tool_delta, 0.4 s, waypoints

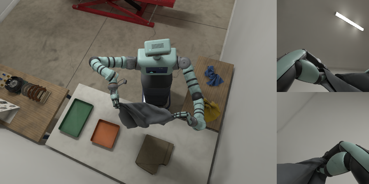R -221 938 265, 18 67 -72, -4 -72 -69, 0, tips 12 34 105, 18 40 105, 3 40 105. L 131 970 210, -99 -12 3, -13 96 -24, 0, tips 13 -36 104, 18 -41 105, 3 -37 105. Base. Camera 1580, -9 93 36, 99 10 0

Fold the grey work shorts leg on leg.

R487461529502509497500t506535479i496477487m501489493 L485450506492504493500t505467480i498521488m502510493 B500500500
